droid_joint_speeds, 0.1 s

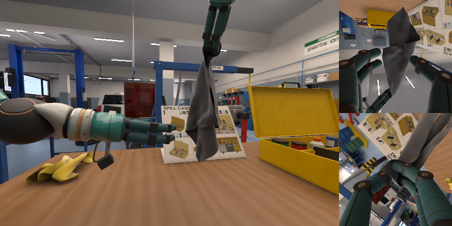R joints 114 49 -61 99 70 -88 -81, 545 -33 1277, 75 12 -65, -63 44 -64, 0, tips 0 -7 145, 12 2 146, -12 3 147. L joints 71 81 -83 129 -54 -19 44, 466 92 1052, 60 -79 -15, 79 61 1, 50, tips 0 34 145, 12 -33 147, -12 -33 147. Torso joints 484. Base. Head 12 3. Camera 197 19 1108, 98 21 -5, 21 -98 0

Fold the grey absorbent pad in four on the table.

[0.05, -0.21, -0.05, -0.17, -0.11, -0.13, 0.42, 1.00, 0.000, 0.000, 0.000, 0.000, 0.000, 0.000, 0.000, 0.000, 0.000, 0.30, -0.05, -0.39, 0.21, 0.65, -0.57, -0.60, 0.60, 0.000, 0.000, 0.000, 0.000, 0.000, 0.000, 0.000, 0.000, 0.000, 0.000, 0.000, 0.000, 0.00, 0.00, 0.00]
